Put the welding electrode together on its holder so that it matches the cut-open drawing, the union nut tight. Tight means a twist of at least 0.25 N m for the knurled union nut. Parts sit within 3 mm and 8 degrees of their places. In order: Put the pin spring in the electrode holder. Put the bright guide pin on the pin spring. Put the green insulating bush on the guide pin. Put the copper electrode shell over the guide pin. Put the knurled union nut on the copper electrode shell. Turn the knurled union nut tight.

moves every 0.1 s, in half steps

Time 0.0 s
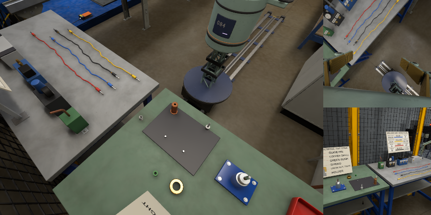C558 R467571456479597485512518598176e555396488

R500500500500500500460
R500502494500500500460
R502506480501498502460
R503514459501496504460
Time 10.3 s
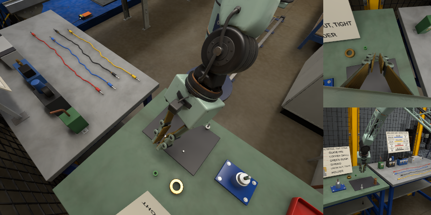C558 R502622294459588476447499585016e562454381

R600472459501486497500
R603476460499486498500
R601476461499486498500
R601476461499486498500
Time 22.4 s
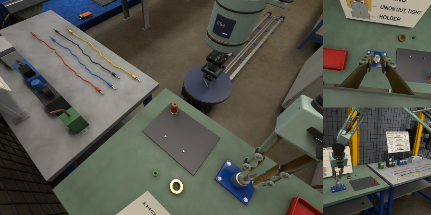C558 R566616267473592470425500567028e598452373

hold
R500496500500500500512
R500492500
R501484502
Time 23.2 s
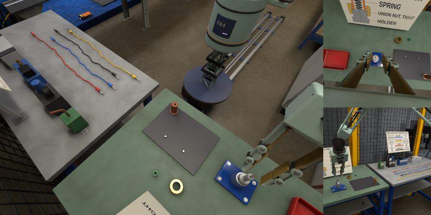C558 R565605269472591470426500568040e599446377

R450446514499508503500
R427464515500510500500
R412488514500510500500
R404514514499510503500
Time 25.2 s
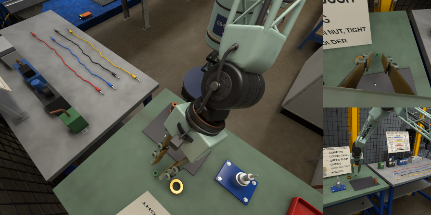C558 R500629276461588475445500584040e563467372

hold
hold
hold
R497508497
R492518494498502501500
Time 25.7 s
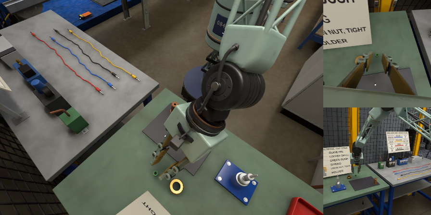C558 R500629276461588475445500584040e563468372

R487530492
R484536488
R484534488
R487530492501500502490
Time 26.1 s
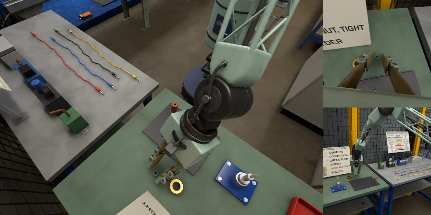C558 R497637274461588475446500584040e560474369

R492514494
R497508497
hold
hold
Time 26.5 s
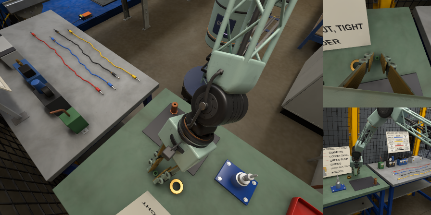C558 R496639273460588475446499584030e560477368

hold
R500500500500500500483
hold
hold
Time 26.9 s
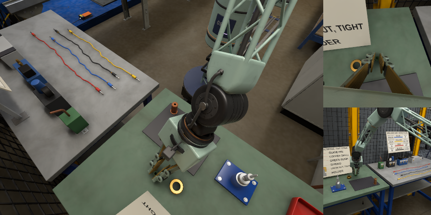C558 R496639273460588475446499584017e560477368

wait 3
R500496500
R501488502
R509476501
R521466500499498498500
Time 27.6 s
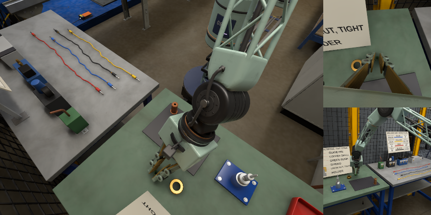C558 R497636273460588474446500584017e560475369

R539454496500494500500
R555446495500492500500
R574444495502492499500
R584444492502492499500
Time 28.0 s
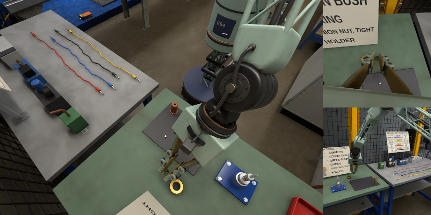C558 R508626272461587471442501581017e567465372

R592446493502490499500
R596448492502490499500
R596450492501490497500
R598452491503490497500
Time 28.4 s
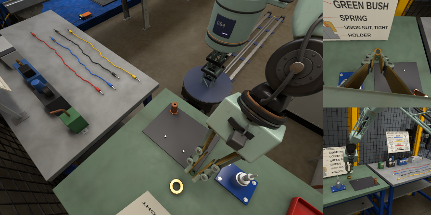C558 R528614270463587469436500577017e580454375

R596452492503490497500
R599456493502490499500
R597460494502488499500
R594462491502488499500
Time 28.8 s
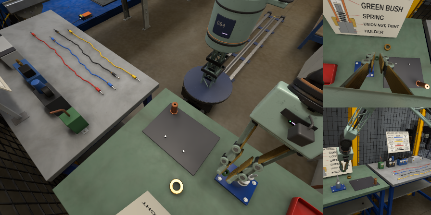C558 R548605269465587466430500572017e592446378

R584470494503492497500
R572482494501492497500
R553490495
R535498497499496498500
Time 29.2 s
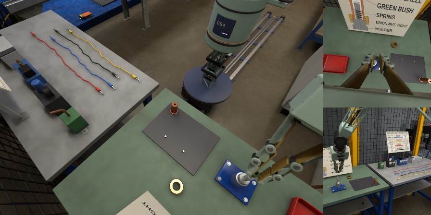C558 R562600268467588465427499568017e601442380

R518502498
R508504499
hold
hold
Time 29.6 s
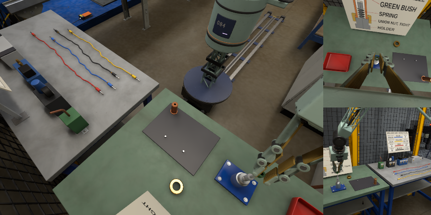C558 R566600267468588465426500567017e602442380

hold
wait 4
R500504500
R500510500
R499516498
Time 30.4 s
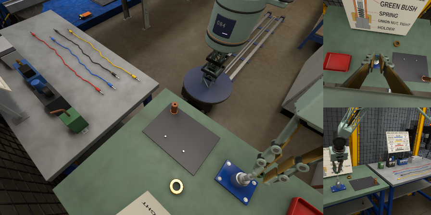C558 R566601267468588465426500567017e602443380

R502518499502500499500
R502518499
R500518500
R500524500
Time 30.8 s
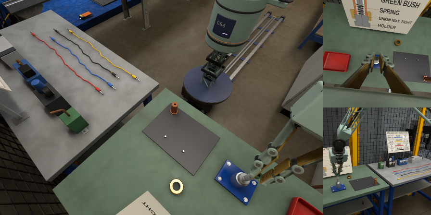C558 R566605267468588466426499567017e601445378

R500528500
R500528500
R500522500
R500514500
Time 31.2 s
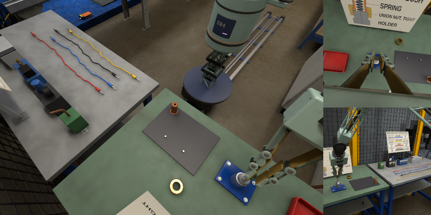C558 R566611267468588466426500567017e601448375

hold
R500502500
hold
hold
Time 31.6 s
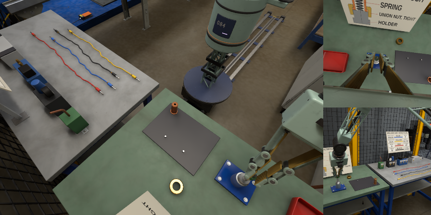C558 R566611267468588465426500567017e601449375

R500502500500500500511
hold
hold
hold
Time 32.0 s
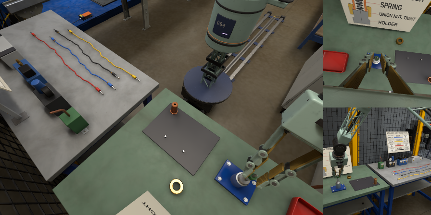C558 R566612267468588465426500567028e601449375

R500498500500500500524
R501494502
R501488504
R501478508
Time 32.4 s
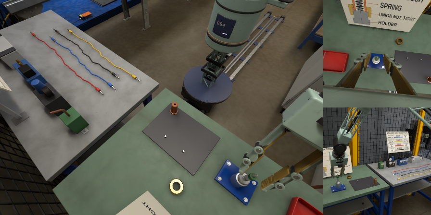C558 R566611267468588465426500567052e601448375

R500468513500502500500
R490460528500506500500
R482460548501508497500
R465468568501512497500
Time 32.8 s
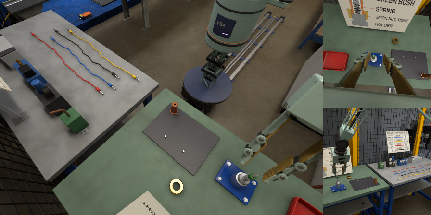C558 R565603273467588466428500569052e601441381

R453482582503514497500
R446500591503516497500
R443510596506518498500
R441518597506518498500
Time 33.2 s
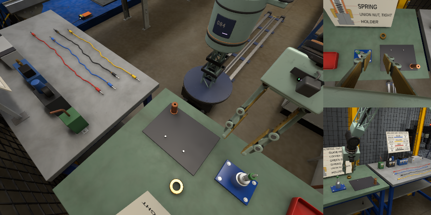C558 R554601292466589470436501577052e595433389

R440524595506518498500
R439528596504518499500
R440530593504518499500
R439534591506518498500
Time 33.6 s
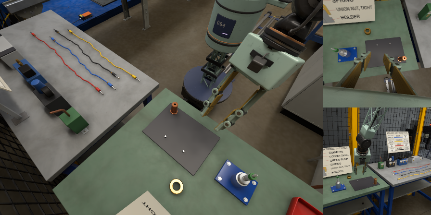C558 R542606311464590475445502584052e587430394

R439536591506518498500
R440538589506518498500
R445540583504516499500
R449540571504514499500
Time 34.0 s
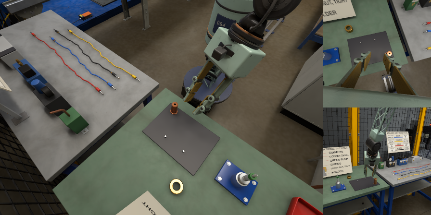C558 R529614330463591480456501590052e577431396

R458536558504512499500
R469528540504510499500
R477522526503508501500
R487514513
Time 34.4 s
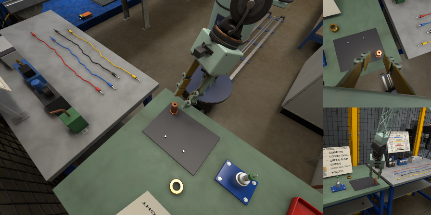C558 R522620339463592484462501592052e570434395

R494508506
R499504503
hold
hold
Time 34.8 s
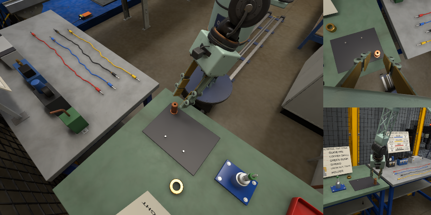C558 R521621340463591485463500593052e570435395

hold
hold
R496508499500502500500
R492518496
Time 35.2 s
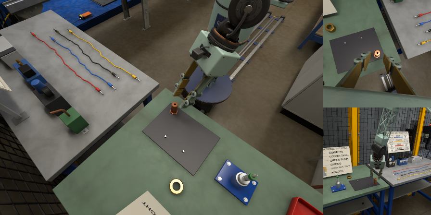C558 R520622340462591485463500593052e569435394

R487532494
R484540495
R484538495500500500500
R488528495500500500487
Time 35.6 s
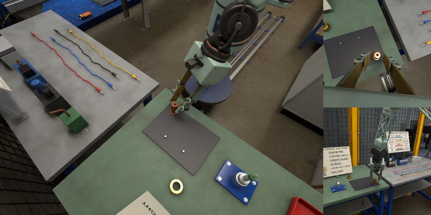C558 R517629338463592486464500593052e566442390

R495514497
R497508497
hold
hold
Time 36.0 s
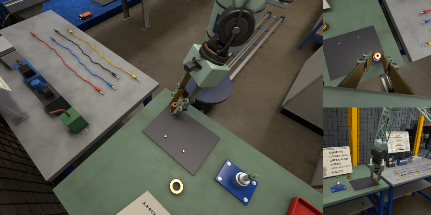C558 R517632338463592486464500593039e565444388

R500500500500500500482
hold
hold
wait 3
R500494500
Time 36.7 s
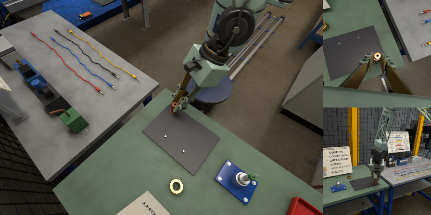C558 R517632338463592486464500593026e565444388

R499488498
R506476492500498500500
R513466483500496500500
R525456467500490500500
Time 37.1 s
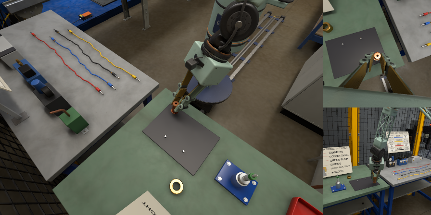C558 R518627336463592485462500593026e567441390

R536450450500486500500
R547448436500484500500
R556450425500482500500
R557452416500480500500
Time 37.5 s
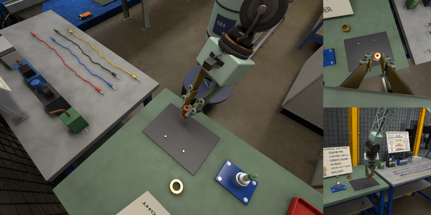C558 R527617324464592482452499588026e576435392

R559454416499478498500
R557456416497478499500
R557458416497478499500
R559458416497478499500
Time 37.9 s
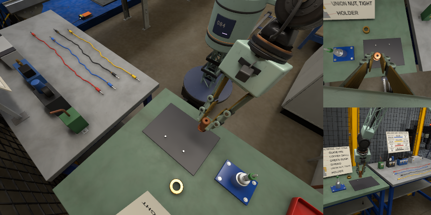C558 R540608306468592477439498579026e584434391

R559458416497478499500
R559460416496480499500
R559464416496480499500
R559466416497480499500
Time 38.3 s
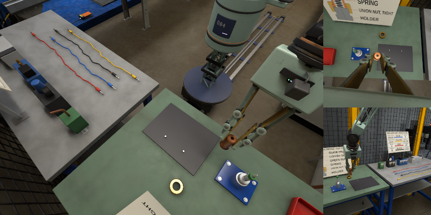C558 R553599288472592473428499570026e592434389

R556470419497480499500
R550478427496482499500
R542484440496484499500
R530490457496488499500
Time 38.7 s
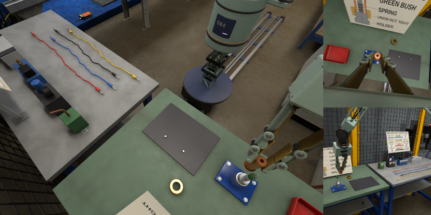C558 R564595273476592470420499560026e597437385

R518498471497492499500
R510504484497494499500
R504502492
R502500499
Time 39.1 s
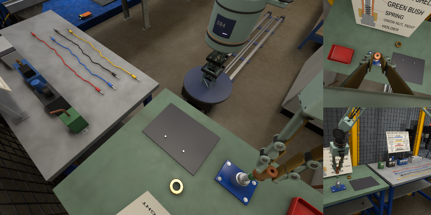C558 R567595269477592468418500557026e598439384

hold
R500500500
hold
hold
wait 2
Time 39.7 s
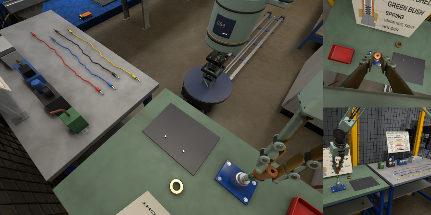C558 R567595269478592467418500557026e598439384

R500506500
R503516501
R502528499498500501500
R500532500
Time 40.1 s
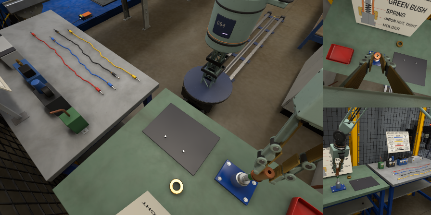C558 R567599269477592467418500557026e598440382

R501528502
R501520502
R501518502
R500522500
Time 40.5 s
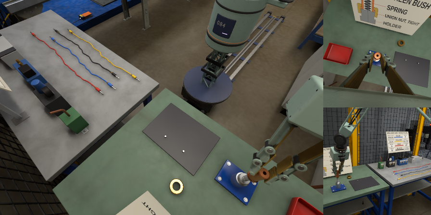C558 R567604269477592467418500557026e598443380

R500530500
R500532500
R498528501
R499526503
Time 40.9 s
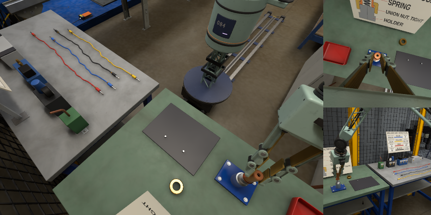C558 R567610269477592467418500557026e597447377

R501522502
R500520500
R500514500
R500510500
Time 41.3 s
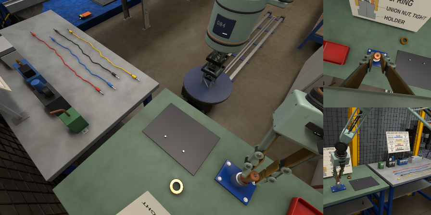C558 R567614269477592467418500557026e597449375

hold
hold
hold
hold
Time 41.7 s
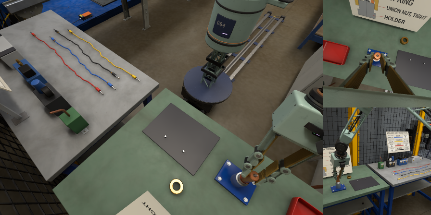C558 R567615269477592467418500557026e597449375

R500500500500500500511
hold
hold
hold
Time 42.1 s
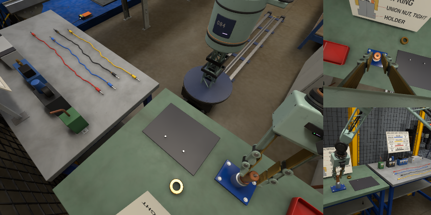C558 R567615269477592467418500557037e597449375

hold
hold
R500498500500500500535
R501494502
R501482502
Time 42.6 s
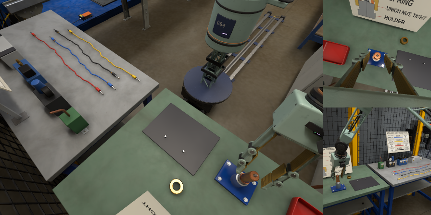C558 R567614269477592467418500557067e597449375

R501468504501502497500
R490456503503506497500
R473450502506510494500
R449460500510512491500
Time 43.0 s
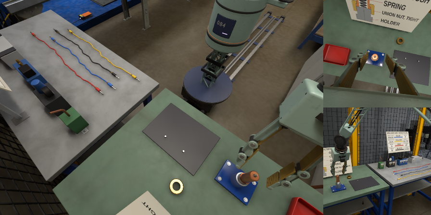C558 R563605270478593470421501561072e596445379

R425474495513516487500
R408498490514520485500
R400522484514522485500
R396542483512520486500
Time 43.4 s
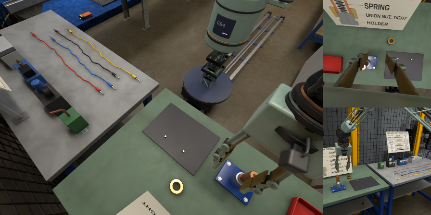C558 R544605267485597483430502572072e583452376

R398552483512520486500
R401558486510520486500
R407564484511520488500
R416564487509518489500
